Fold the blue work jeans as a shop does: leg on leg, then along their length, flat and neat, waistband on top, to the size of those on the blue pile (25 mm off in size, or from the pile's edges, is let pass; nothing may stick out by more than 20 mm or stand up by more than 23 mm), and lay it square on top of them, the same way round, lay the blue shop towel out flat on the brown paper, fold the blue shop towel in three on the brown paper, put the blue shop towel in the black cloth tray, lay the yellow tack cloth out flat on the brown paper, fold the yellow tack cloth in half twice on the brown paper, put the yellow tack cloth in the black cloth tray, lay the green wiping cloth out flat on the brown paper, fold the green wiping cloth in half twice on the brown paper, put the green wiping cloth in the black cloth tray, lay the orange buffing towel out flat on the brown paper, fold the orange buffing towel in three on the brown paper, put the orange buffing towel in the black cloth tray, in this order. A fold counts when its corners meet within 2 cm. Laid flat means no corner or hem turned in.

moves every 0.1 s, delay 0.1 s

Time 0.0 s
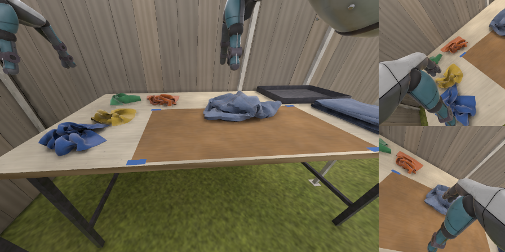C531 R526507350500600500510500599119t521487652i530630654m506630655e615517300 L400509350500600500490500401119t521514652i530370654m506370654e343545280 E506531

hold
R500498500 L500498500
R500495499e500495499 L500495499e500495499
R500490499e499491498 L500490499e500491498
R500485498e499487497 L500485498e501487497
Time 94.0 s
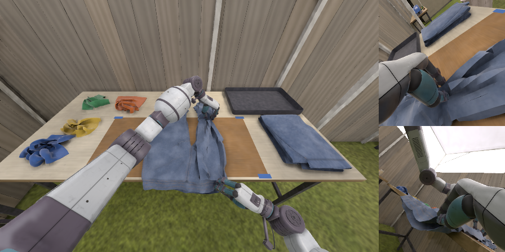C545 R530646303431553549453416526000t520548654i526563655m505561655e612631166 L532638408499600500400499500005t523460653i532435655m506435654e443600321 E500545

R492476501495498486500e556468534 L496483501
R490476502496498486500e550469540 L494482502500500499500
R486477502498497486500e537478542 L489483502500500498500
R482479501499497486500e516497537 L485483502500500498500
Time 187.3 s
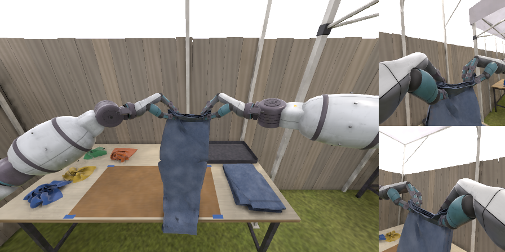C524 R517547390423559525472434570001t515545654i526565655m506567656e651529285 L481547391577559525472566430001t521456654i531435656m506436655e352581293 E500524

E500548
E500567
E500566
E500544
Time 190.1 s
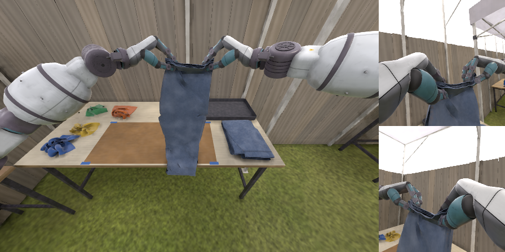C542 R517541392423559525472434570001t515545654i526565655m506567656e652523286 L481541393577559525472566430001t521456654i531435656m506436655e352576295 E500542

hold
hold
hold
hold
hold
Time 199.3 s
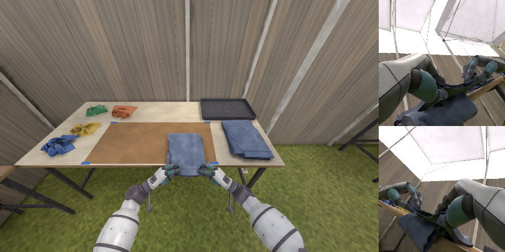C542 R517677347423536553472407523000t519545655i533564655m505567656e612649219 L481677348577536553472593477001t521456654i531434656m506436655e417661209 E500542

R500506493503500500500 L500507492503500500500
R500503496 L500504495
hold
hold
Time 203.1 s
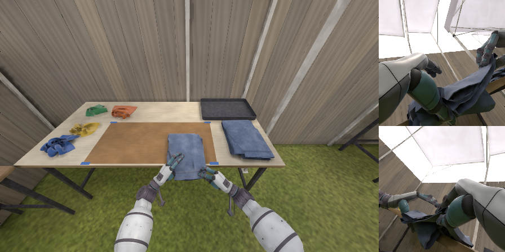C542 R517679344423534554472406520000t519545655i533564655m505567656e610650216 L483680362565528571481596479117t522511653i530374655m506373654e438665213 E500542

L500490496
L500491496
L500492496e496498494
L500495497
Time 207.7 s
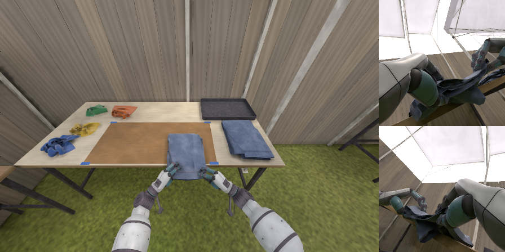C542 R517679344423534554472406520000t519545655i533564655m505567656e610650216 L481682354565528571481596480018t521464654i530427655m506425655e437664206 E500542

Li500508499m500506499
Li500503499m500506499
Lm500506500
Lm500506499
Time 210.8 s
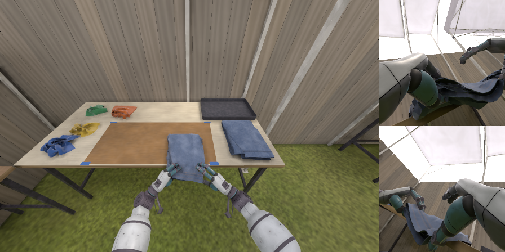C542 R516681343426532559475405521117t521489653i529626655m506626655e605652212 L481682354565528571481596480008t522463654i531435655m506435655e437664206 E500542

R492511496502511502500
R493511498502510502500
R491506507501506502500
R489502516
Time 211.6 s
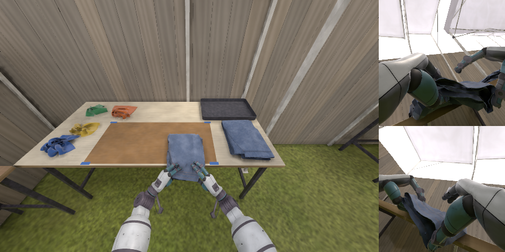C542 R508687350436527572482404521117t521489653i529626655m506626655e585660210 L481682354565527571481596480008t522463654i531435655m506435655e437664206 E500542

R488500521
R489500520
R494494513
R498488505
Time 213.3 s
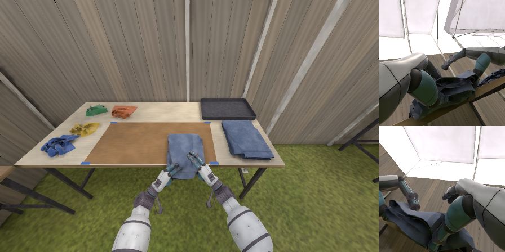C542 R502675359436528572482404521119t521487651i529626655m506626655e585661216 L481682354565527571481596480008t522463654i531435655m506435655e437664206 E500542

hold
Rt500500499
Rt500507502i500497500m500498500
R500501499t500512503i500493500m500494500
R501502498t501515504i500491500m500491500
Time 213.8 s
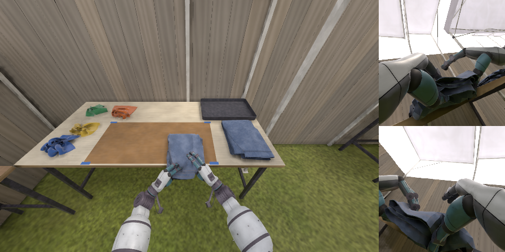C542 R502675359436528572482404521118t521486650i529624655m506626655e585661216 L481682354565527571481596480008t522463654i531435655m506435655e437664206 E500542

R501503498t501513503i500490500m500490500
R501503498i500490500m500489500
R501503498t500505499i500489500m500489500
R501503498t500507499i500489500m500489500
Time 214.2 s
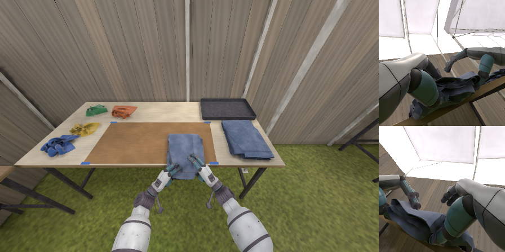C542 R503676358436528572482404521092t521500654i529611655m506613655e584661216 L481682354565527571481596480008t522463654i531435655m506435655e437664206 E500542

R501502498t500510500i501489500m500489500
R501502498t500511500i501489500m500489500
R501502498t500511500i500495500m500490500
R501503498t500511500i500495500m500495500
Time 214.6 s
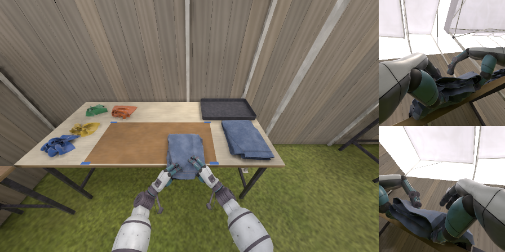C542 R503678357436528572482404521069t521509653i530597655m506599655e584661215 L481682354565527571481596480008t522463654i531435655m506435655e437664206 E500542

R501503498t500511500m500496500
Rt501501500
R500502499t501507499i500493499m500495499
R501502498t501501500i500499500m500500499
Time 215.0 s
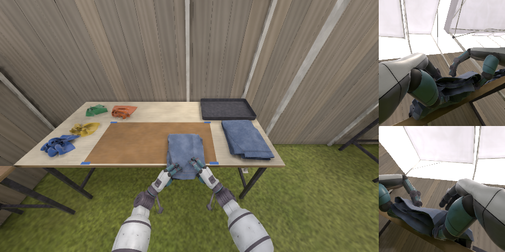C542 R503679357436528572482404521058t521516653i530594655m506594655e584661214 L481682354565527571481596480008t522463654i531435655m506435655e437664206 E500542

R501503498t500505500m500501500
R501502498t500505500i500498500m500499500
R500502498t501512499i500492499m500495500
R500503498t500502500i500501500m500501500
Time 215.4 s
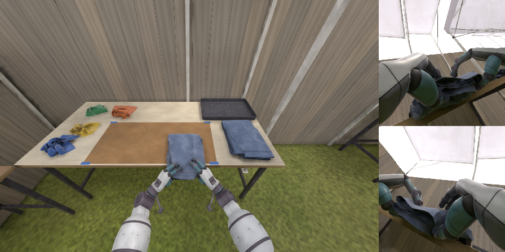C542 R504680356436528572482404521052t521520653i530591655m506592654e584660214 L481682354565527571481596480008t522463654i531435655m506435655e437664206 E500542

Rt500501500
hold
Rm500501500
Ri500501500
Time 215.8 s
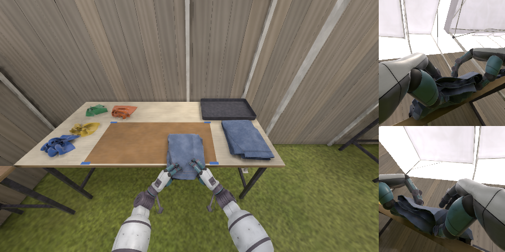C542 R504680355436528572482404521052t521521653i530593655m506594654e584661214 L481682354565527571481596480008t522463654i531435655m506435655e437664206 E500542

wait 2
R501500499t500504500i500497500m500497500
R501501498t500506500i500495500m500495500
R500502497i500495500
R500502497t500505500i500495500m500495500
R501502498t501505500i500495500m500495500
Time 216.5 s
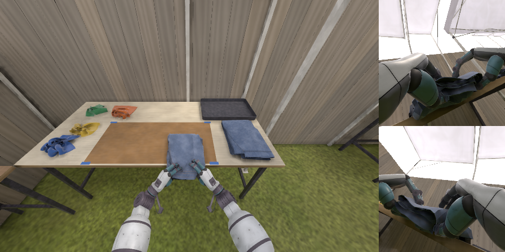C542 R504681355436528572482404521044t521525653i530589655m506590654e584660213 L481682354565527571481596480008t522463654i531435655m506435655e437664206 E500542

R501502498i500495500m500495500
R500502498t501505500i500495500m500495500
R500502498t500506500i500495500m500495500
Ri500495500m500495500
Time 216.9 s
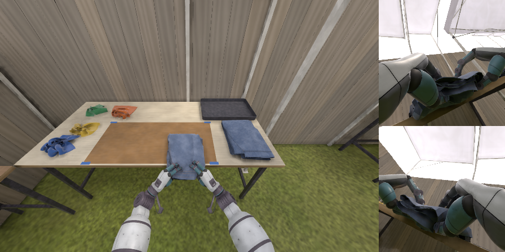C542 R504682354436528572482404521035t521528654i530583655m506584654e584660212 L481682354565527571481596480008t522463654i531435655m506435655e437664206 E500542

R500500499t500506500i500495500m500495500
Rt500506500i500495500m500495500
Rt501507499i500495500m500495500
Rt501507499i500494500m500495500
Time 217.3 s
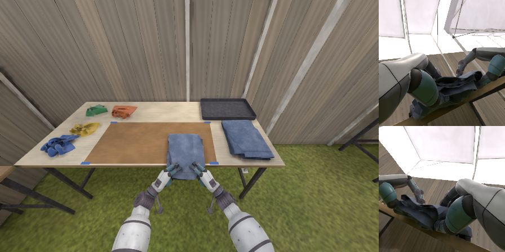C542 R504682353436528572482404521024t521533654i530578655m506578655e584660212 L481682354565527571481596480008t522463654i531435655m506435655e437664206 E500542

Rt501507500i500494500m500495500
Rt500506500i500493500m500494500
Rt500507499i500493499m500494499
Rt500502499i500492499m500493499
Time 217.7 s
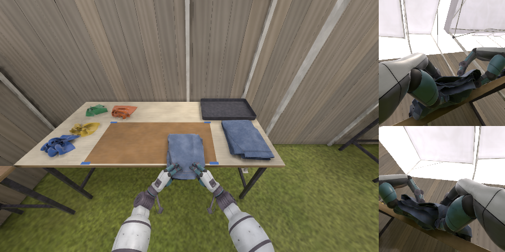C542 R504682353436528572482404521015t521537654i530572656m506573655e584660212 L481682354565527571481596480008t522463654i531435655m506435655e437664206 E500542

Ri500492499m500493499
Ri500492499
Rt501504499i500492499m500493499
Rm500493499
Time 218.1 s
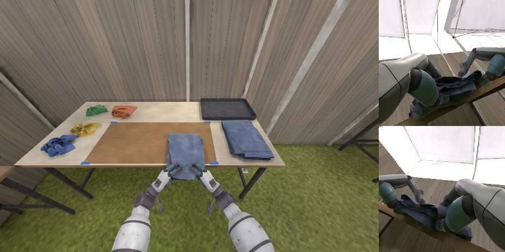C542 R504682353436528572482404521013t520535654i530567656m506568656e584660212 L481682354565527571481596480008t522463654i531435655m506435655e437664206 E500542

Rt501506499i499496499m500495499
Rt502518496i499491497m501495497
Rt503528492i499485494m501492495
R500498500499500500500t504534489i499480491m501490494 L500498500499500500500
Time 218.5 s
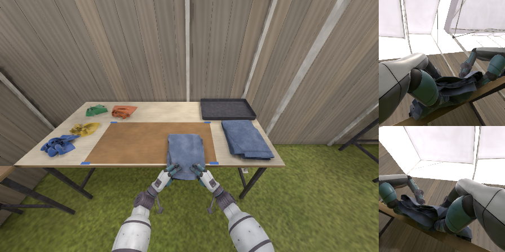C542 R504682353436528572482404521011t521534654i530563655m506566656e584660212 L481682354565527571481596480008t522463654i531435655m506435655e437664206 E500542

R501490502496500500500 L500490503495500500500
R501483504492500500500 L500483505492500500500
R501479506490500499500i502481492 L499479506491500500500e477497496
R501478508490500499500 L499479507490499500500
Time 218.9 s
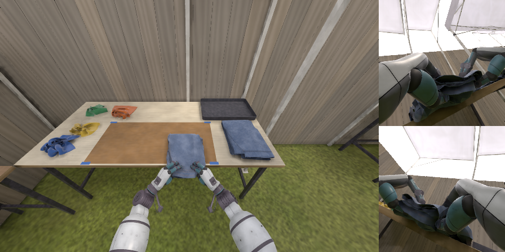C542 R504678354436532570482405527007t519537654i525563655m506565655e588659212 L482678355565532569481595473008t522463654i531435655m506435655e434664205 E500542

R501475512490500500500 L499475511490500500500
R501472516489500500500 L499472515489500500500e455493513
R500470517489500500500 L499470517489500500500
R500471517490501500500 L499471517489500500500
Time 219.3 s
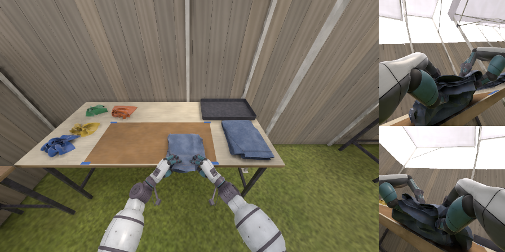C542 R504668359436543563482411542007t520537654i530562655m506565655e599655218 L481668360565543563481589459008t522463654i531436655m506435655e418661208 E500542

R500475515490500500500 L500474515490500500500
R500476513491500500500 L500475514492500500500
R501477513492500500500 L500477513492500500500
R500479512493500500500 L500478512493500500500
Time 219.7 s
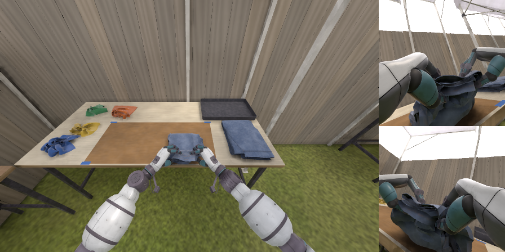C542 R504657366436552556482418555007t520536654i530562655m506565655e612649231 L482657367565552556481582446008t522464654i531436655m506435655e392653222 E500542

R500480512493500500500 L499479511493500500500
R501485508494500499500 L498485508494500500500
R501491504 L497493504
hold
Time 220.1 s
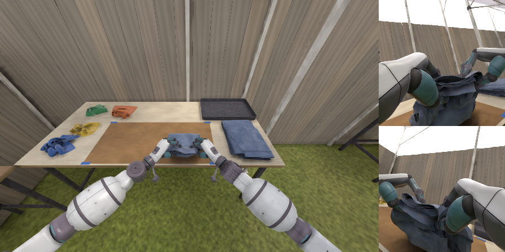C542 R504649371436558551482424563007t520536654i530562655m506565655e620642242 L482649371564557551482576437008t521464654i531436655m506435655e365633244 E500542

L500498498
hold
hold
L499500501
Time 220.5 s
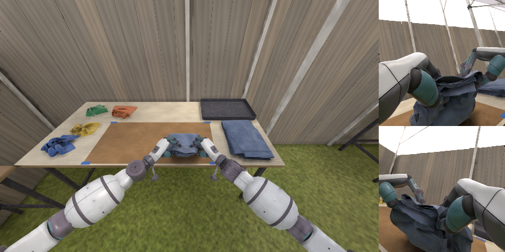C542 R504649371436558551482425563007t520536654i530562655m506565655e620642243 L481649371565558550482576437008t521464654i531436655m506435655e363632246 E500542

R500500500 L499500501
hold
hold
hold
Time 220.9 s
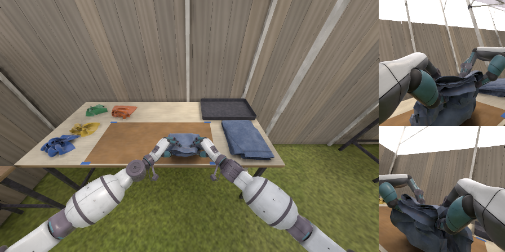C542 R504649371436558551482425563007t520536654i530562655m506565655e620642243 L481649372565558550482576437008t521464654i531436655m506435655e364632245 E500542

R500500500
R500498502499500500500 L499497502499500500500
R501488508497500500500 L499488508497500500500e483477525
R501478515496500500500 L499479515496500500500
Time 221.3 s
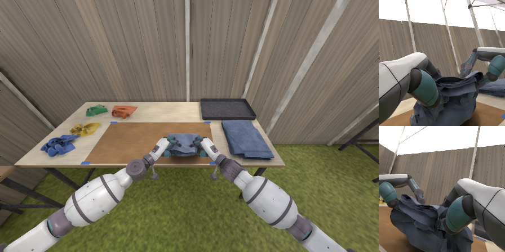C542 R504648372436558550482425564007t520536654i530562655m506565655e620642244 L481648373565558550482575436008t521464654i531436655m506435655e363631247 E500542

R501475519495500500500 L499475520495500501500
R501475519494499500500 L499475521494500501500
R502474519494499499500t505532490 L498474520494500500500
R501473520494500499500e516468539 L499473519494501500500
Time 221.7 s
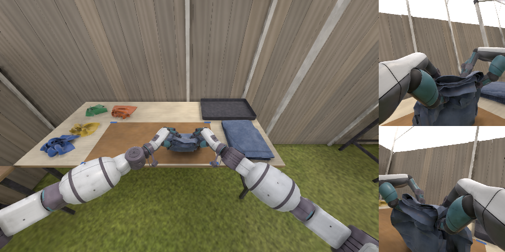C542 R504638379436562545482430570007t520536654i530562655m506565655e626633256 L481638380564562545482570431008t521464654i531436655m506435655e354614264 E500542

R501471520494500500500i498481492 L499471520494501501500
R501470522494500500500m501489495 L499470521494500501500
R500471522494500499500t505532489 L499471521493500501500
R500475519495499499500 L499474518494500501500
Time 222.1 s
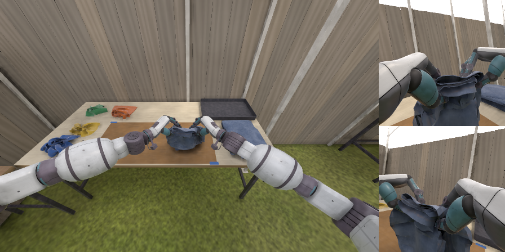C542 R504626389436566540483437576007t520536654i533561654m507565655e632621273 L481626390565565540482563425008t521464654i531436655m506435655e350596280 E500542

R501478515496499500500m500489495 L499477515496500500500t503469490
R501481513496500500500t504534489 L500481512496500500500
R501479513496500500500 L500478513496500500500
R501476514497500500500 L499475514497500501500m501512495
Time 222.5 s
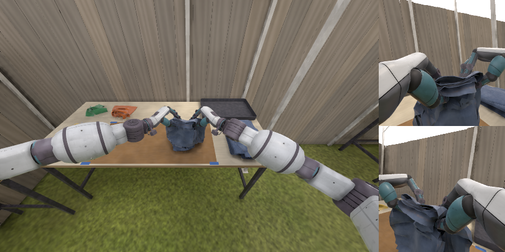C542 R504617396436568535482442580007t520536654i533560654m506565655e634610284 L481617396565568535482558421008t521464654i531436654m506435655e350579290 E500542

R500476515497500499500e503474520 L499475514497500501500
R500475515497500499500 L499473515497500501500
R501472516498500500500 L499471516497501501500i498518493
R501472516497500500500 L499471516497501501500
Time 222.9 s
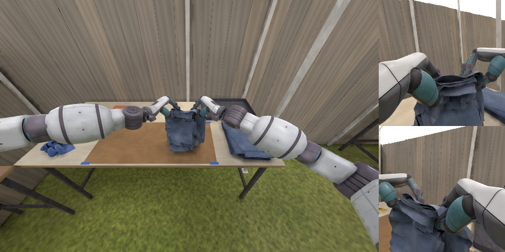C542 R504606402436570532482446582007t520535654i533560654m506565655e634600292 L481606403565569532482555419008t521464654i531436654m507436656e351559299 E500542

R500469518497500500500 L499469518496500501500t503468490
R500466519497499499500e499467521 L499466519496500501500t503467489m500512494
R501466518497499499500 L500465519497500501500t503466489
R501473514497500500500e498474515 L500472515497500501500
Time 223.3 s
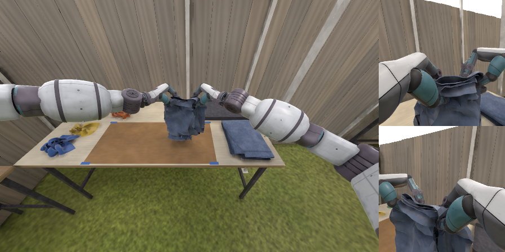C542 R504593411436571529482449584007t519535654i533560654m506565655e633588301 L481593411565571528481551416007t521466654i536439654m507436656e355537305 E500542

R500487506 L499486507
R500496501
R500499499 L499499499
hold
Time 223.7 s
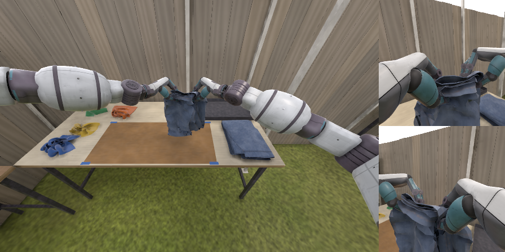C542 R504588413436572527482451586007t519535654i533560654m506565655e633582305 L481588414564572527481549415007t521466654i536439654m507436656e359527307 E500542

hold
L500499499500500500500
B500499500
B500497500
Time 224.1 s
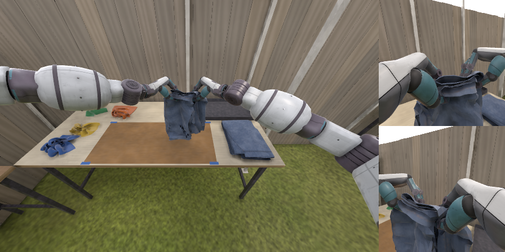C542 R504588413436571527482451585007t519535654i533560654m506565655e633582305 L481588414564572527481549415007t521466654i536439654m507436656e359526307 E500542

Lm500512494 B500493500
B501490500
B501487500
B501483500
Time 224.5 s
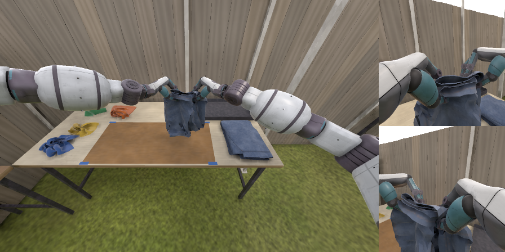C542 R504588413436571527482451585007t519535654i533560654m506565655e633582305 L481588414564572527481549415007t521466654i536439654m505437656e359527307 E500542

B501480500
Lt503465489 B501478500
B501475500
B501473500
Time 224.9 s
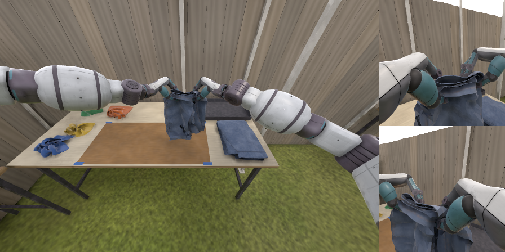C542 R504588413436571527482451585007t519535654i533560654m506565655e632582305 L481588414564572527481549415007t521466654i536439654m505437656e358527307 E500542

Li493515493 B502471500
B502468500
Li494516493 B502466500
Li499518492 B502465500
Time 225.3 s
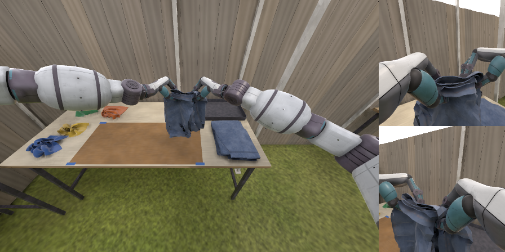C542 R504588413436571527482451585007t519535654i533560654m506564655e631582305 L481588414564572527481549415008t519465654i529438655m505436656e358527307 E500542

B502464499
B502462499
B502462500
B502462500
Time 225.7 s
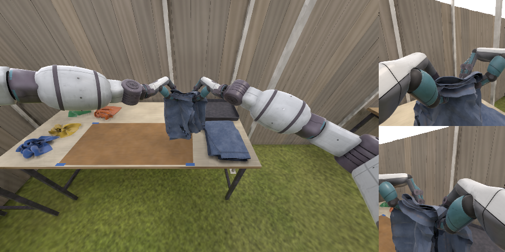C542 R504588413436571527482451585007t519535654i533560654m506564655e631582305 L481588414564572527481549415007t519465654i525437654m505437656e357527307 E500542

Lt505465489 B502461500
B502461500
B502462500
B502462500
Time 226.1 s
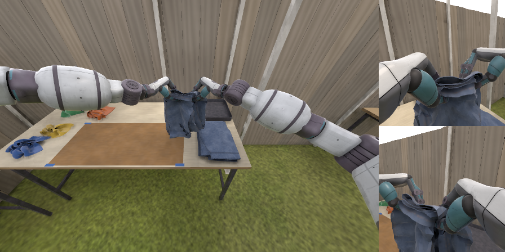C542 R504588413436571527482451585007t519535654i533560654m506564655e630582305 L481588414564572527481549415007t519465655i526437654m505436656e357527307 E500542

Li503519492 B502463500
B502465500
B501467500
B501468500
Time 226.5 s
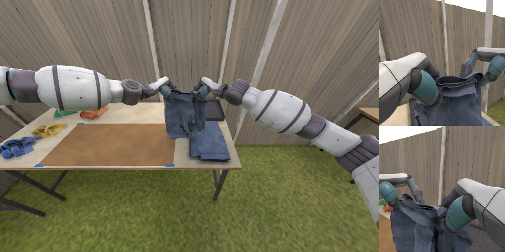C542 R504588413436571527482451585007t519535654i533560654m506564655e631582305 L481588414564572527481549415007t520465655i530437655m505436656e357527307 E500542

B502470500
B502472500
B501474499
B501477499
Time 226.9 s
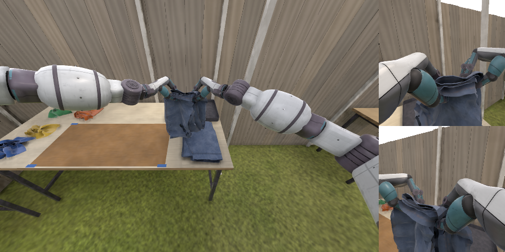C542 R504588413436571527482451585007t519535654i533560654m506564655e631582305 L481588414564572527481549415007t520465655i531438655m505436656e357527307 E500542

B501480500
B501483500
B501487500
B501490500
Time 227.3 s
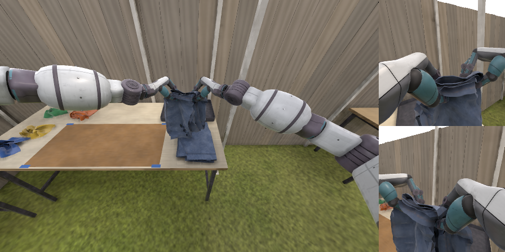C542 R504588413435571527482451585007t519535654i533560654m506564655e632582305 L481588414564572527481549415007t520465655i531438655m505436656e358527307 E500542

B500493500
B500496500
hold
hold
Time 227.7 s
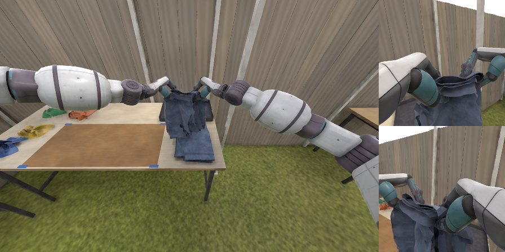C542 R504588413435571527482451585007t519535654i533560654m506564655e632582305 L481588414564572527481549415007t520465655i531438655m505436656e359527307 E500542

hold
hold
hold
hold
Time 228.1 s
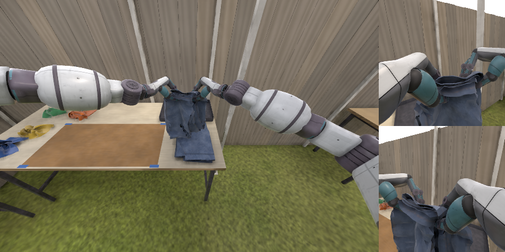C542 R504588413436571527482451585007t519535654i533560654m506564655e633582305 L481588414564572527481549415007t520465655i531438655m505436656e359527307 E500542

hold
hold
hold
L500499499
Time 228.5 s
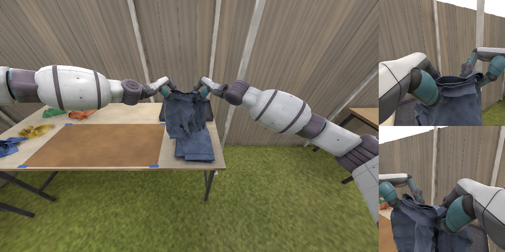C542 R504588413436571527482451585007t519535654i533560654m506564655e633582305 L481588414564572527481549415007t520465655i531438655m505436656e359527307 E500542

hold
hold
hold
R500499499
hold
